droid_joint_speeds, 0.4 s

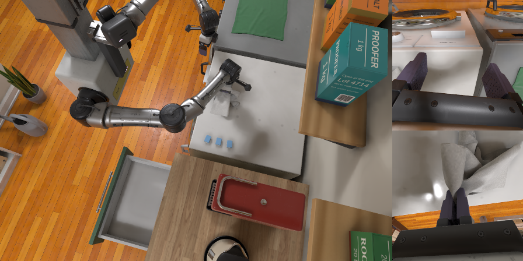R joints 94 -3 -89 59 93 -93 -117, 590 92 935, 0 0 -100, -2 -100 0, 4. L joints 121 60 -115 118 104 -85 43, 446 298 972, 0 0 -100, 19 98 0, 94. Torso joints 369. Base. Camera 598 -535 2036, -8 32 -94, 97 24 0

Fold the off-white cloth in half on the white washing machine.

[-0.16, -0.21, -0.05, -0.25, -0.12, 0.12, -0.04, 1.00, 0.00, 0.00, 0.00, 0.00, 0.00, 0.00, 0.00, 0.00, 0.000, 0.000, 0.000, 0.000]
